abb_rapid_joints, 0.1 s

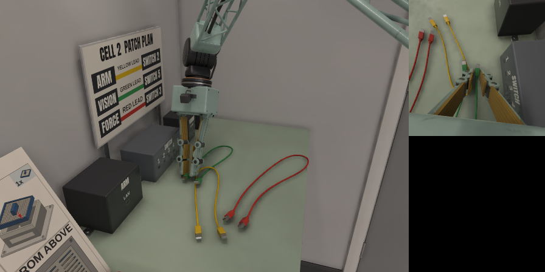R joints 47 59 76 16 64 -135, 664 -563 31, -3 39 -92, 98 -18 -11, 21. Torso joints 140. Base. Camera 367 200 525, 28 -86 -43, -95 -31 0
MoveAbsJ [47.2,59.2,75.7,15.7,64.2,-134.7], vmax, fine, tool0;
g_MoveTo 20.9;
Set_torso [140.0];
Set_base [0.0,0.0,0.0];

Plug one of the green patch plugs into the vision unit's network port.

g_MoveTo 11.8;
Set_base [-0.1,0.0,0.0];
